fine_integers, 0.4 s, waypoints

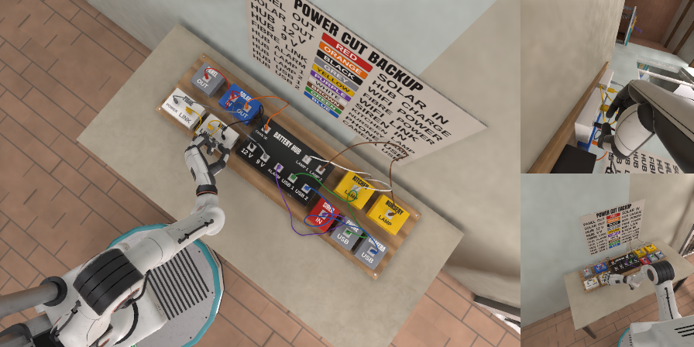R 618 321 77, 83 40 -39, -42 91 4, 4, tips 24 49 155, 25 85 157, 9 62 105, -14 57 94, -30 55 85. Base. Camera 592 -3 1277, 7 13 -99, 86 -51 0
61799,32149,7663,-4033,19442,3203,353,2405,4874,15483,2519,8520,15657,901,6194,10517,-1395,5690,9359,-3008,5535,8472,0,0,0

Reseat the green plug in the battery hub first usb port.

60539,31560,8471,-4039,19443,3202,369,2405,4846,15446,2501,8490,15614,890,6220,10558,-1395,5690,9371,-2974,5587,8387,-16,-13,0
